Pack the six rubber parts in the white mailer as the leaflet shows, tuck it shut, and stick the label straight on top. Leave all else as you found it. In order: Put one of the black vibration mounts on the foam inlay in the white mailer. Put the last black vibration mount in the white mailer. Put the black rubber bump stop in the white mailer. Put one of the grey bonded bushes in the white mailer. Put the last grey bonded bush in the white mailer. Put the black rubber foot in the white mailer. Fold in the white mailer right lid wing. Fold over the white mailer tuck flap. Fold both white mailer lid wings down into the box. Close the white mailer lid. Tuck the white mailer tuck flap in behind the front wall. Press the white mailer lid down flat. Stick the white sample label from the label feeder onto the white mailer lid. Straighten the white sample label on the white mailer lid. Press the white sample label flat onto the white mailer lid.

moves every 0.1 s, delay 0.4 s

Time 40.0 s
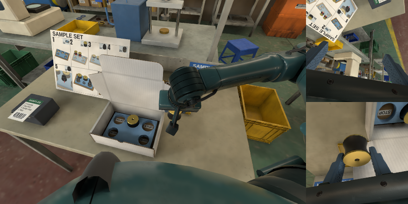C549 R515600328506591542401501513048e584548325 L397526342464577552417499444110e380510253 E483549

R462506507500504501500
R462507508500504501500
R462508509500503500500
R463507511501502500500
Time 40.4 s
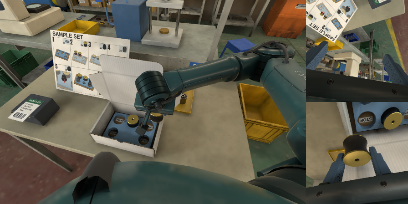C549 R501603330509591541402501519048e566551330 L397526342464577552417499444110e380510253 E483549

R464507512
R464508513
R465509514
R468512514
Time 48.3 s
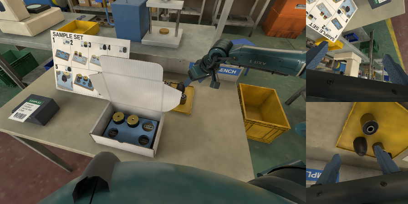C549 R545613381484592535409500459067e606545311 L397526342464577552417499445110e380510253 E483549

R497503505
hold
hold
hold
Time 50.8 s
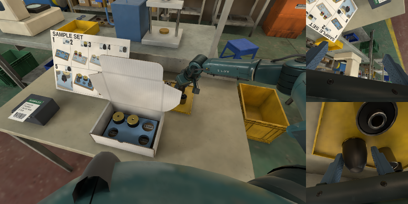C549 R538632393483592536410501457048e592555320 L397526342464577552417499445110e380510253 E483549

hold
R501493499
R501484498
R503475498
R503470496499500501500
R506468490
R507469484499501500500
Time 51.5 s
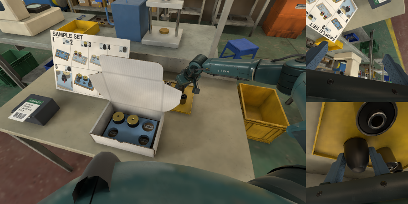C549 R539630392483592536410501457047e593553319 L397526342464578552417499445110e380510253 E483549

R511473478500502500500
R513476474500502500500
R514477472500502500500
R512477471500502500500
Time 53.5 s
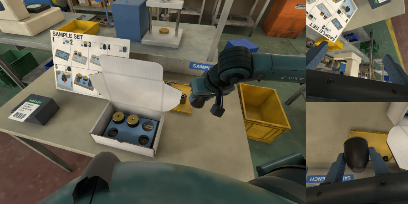C549 R540595335497592539400500493047e614540303 L397526342464577552417499445110e380510253 E483549

R463509491500508500500
R464510495500507500500
R464512500500507501500e456508519
R465514505500506501500
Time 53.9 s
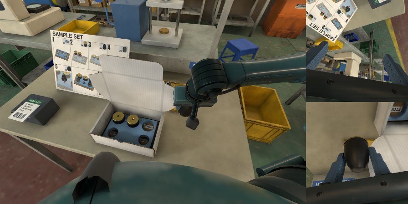C549 R526598329502592539400500506047e596544319 L397526342464577552417499444110e380510253 E483549

R466515509500506500500
R468517510500506500500
R474522509500505501500
R481527507500503501500
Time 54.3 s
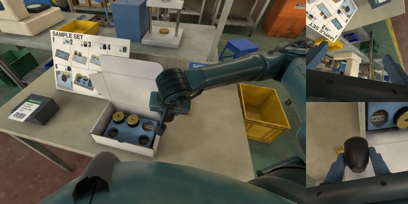C549 R511603328507592538401500517047e577549327 L397526342464577552417499444110e380510253 E483549

R489529507
R495530506
R498526505
R498519503
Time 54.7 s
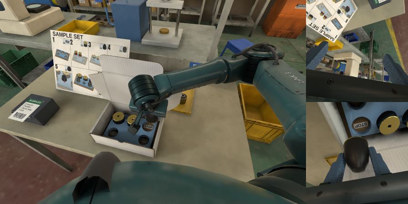C549 R498613332510592537403500525047e565554329 L397526342464577552417499444110e380510253 E483549

R499510502
hold
hold
hold
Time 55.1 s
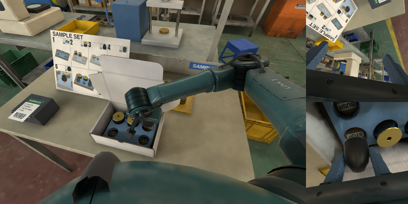C549 R496624334510592538403500525047e563559328 L397526342464577552417499445110e380510253 E483549

R500501499
R501504499
R501506498
R501507499
R500507499
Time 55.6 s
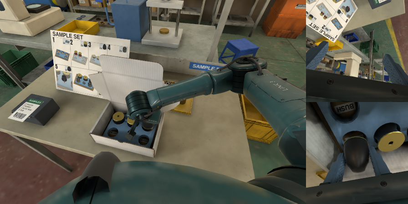C549 R496625334509592538403500525047e563560328 L397526342464577552417499445110e380510253 E483549

R500506499
R500504500
R500503500
R500503500
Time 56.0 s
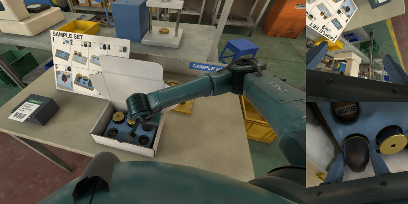C549 R496627334509592538403500525047e563561328 L397526342464577552417499445110e380510253 E483549

R500503500
R500503500
R500503500
R500503500
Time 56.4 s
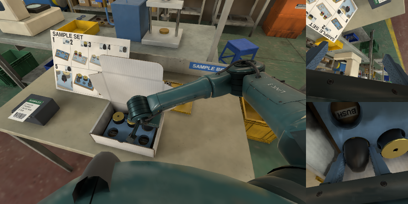C549 R496629334509592538403500525047e563562327 L397526342464577552417499445110e380510253 E483549

R500503500
R500503500
R500503500
R500504500500500500500
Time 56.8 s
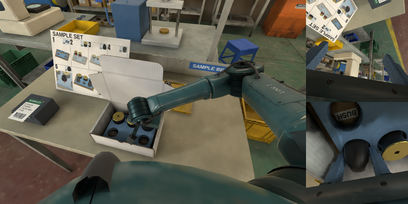C549 R496631334509592538403500525047e563562327 L397526342464577552417499445110e380510253 E483549

R500503500
hold
hold
R500500500500500500515
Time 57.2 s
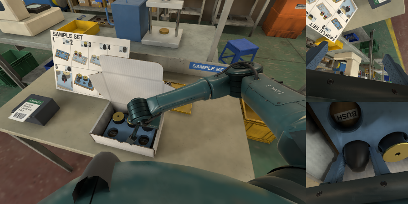C549 R496631334510592538403500525047e562563327 L397526342464577552417499445110e380510253 E483549

R500500500500500500507
hold
hold
R500498500
R500492499
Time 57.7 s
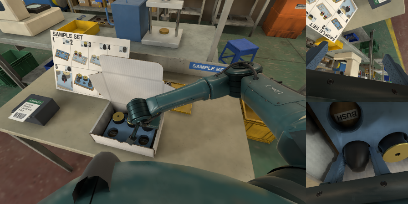C549 R496631334510592538403501525053e562563327 L397526342464577552417499445110e380510253 E483549

R499483498
R499474497
R500467496500500501505
R504464494499500500500
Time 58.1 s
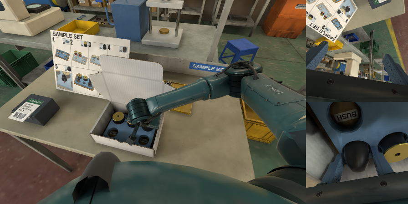C549 R496630334510592538403500525054e562562327 L397526342464577552417499445110e380510253 E483549

R510464493499499500503
R516467492498497500500
R522472491498496500500
R528479490498496500500
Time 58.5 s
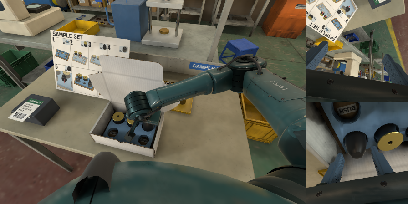C549 R496619332509592538403500525059e564556329 L397526342464577552417499445110e380510253 E483549

R532485491498495500500
R535488493498494500505
R536490498499493500500
R537491503499493500500
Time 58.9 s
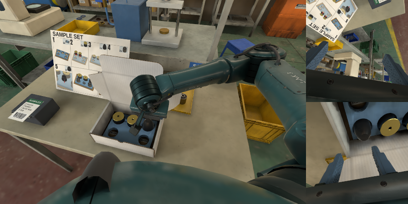C549 R505605328507593536402500520058e574550328 L397526342464577552417499445110e380510253 E483549

R537492507499493500497
R537491509500493500500
R536491510500492500500
R533493511500492500500
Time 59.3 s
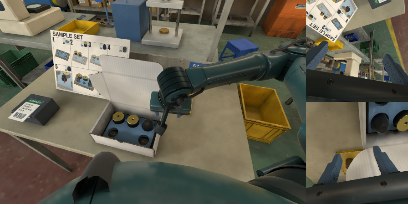C549 R518601326504594535401500511063e593545321 L397526342464577552417499445110e380510253 E483549

R530496515499492499500
R525499521499491499500
R520502528499491500500
R517505533499490500500
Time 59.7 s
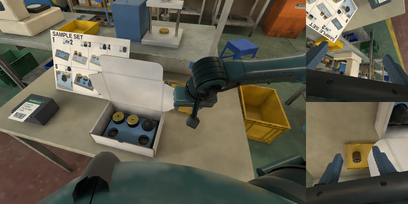C549 R535597331499594535400499498060e611542307 L397526342464577552417499445110e380510253 E483549

R515508534499490500500
R511511532499491500500
R504516529499493499500
R496522527500494499500
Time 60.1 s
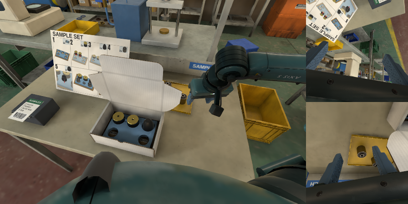C549 R544597340495594533401500487060e618541299 L397526342464577552417499445110e380510253 E483549

R490526525500495500503
R487528523499496500500
R487528521499497500500e481507520
R488526520500497500496
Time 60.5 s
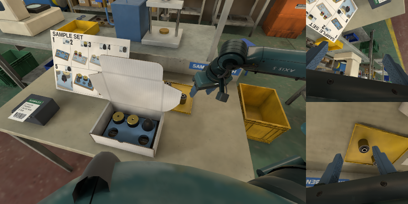C549 R547604355492595530403500474060e615542301 L397526342464577552417499445110e380510253 E483549

R490521518500497500495
R492518514
R495512509500499500500
R498505504
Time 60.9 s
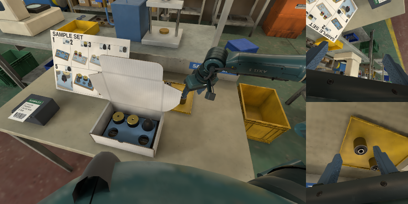C549 R542616364490595529405499469062e608546309 L398526342464577552417499445110e380510253 E483549

hold
hold
R499502501
R499505502
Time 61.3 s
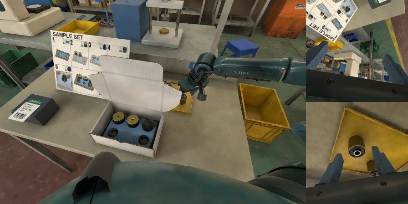C549 R539621368490596528406500467058e604548313 L397526342464578552417499445110e380510253 E483549

R499509504501499500500
R498511505501499499503
R498513506
R498513507500500500495
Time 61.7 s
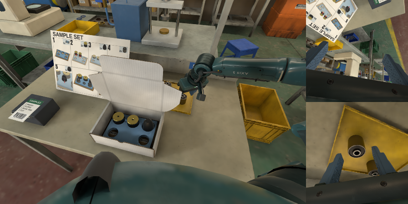C549 R539623369490595528406499467058e604549313 L397526342464577552417499445110e380510253 E483549

R499513506
R498512505
R498509504
R499506503
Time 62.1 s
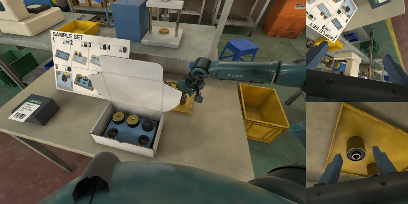C549 R538628372490595529406500466056e601551314 L397526342464577552417499445110e380510253 E483549

R499504501
hold
hold
hold
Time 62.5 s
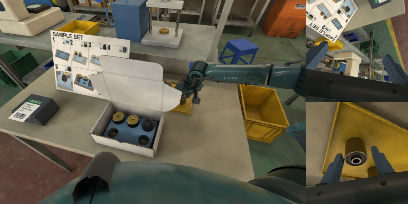C549 R538631373490595529406500466056e599553316 L397526342464577552417499445110e380510253 E483549

R500499501501500500474
hold
R500500500
hold
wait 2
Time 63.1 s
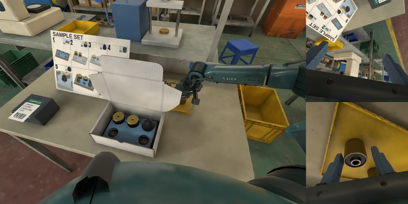C549 R537632373490595529406501466046e599553316 L397526342464577552417499445110e380510253 E483549

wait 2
R500493499
R500484498499500500500
R500474498
R502469495
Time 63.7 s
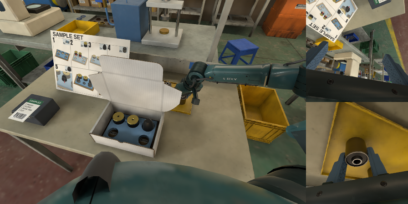C549 R538632373490595530406501466040e599553316 L397526342464577552417499445110e380510253 E483549

R507467492499501500500
R513467489499502500500
R517469484500502500500
R520470481500503500500
